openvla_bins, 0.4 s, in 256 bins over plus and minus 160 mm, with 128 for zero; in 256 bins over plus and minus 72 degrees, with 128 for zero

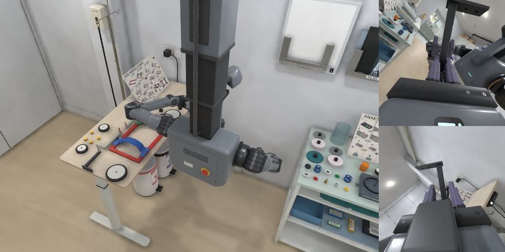R 154 -104 1786, -20 -93 30, 55 15 82, 35. L 100 -96 1820, 75 34 -56, -55 -15 -82, 15. Base. Camera 2228, -1 -75 -66

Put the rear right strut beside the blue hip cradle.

125 119 130 127 129 129 95 128 128 128 128 128 128 1 128 128 128
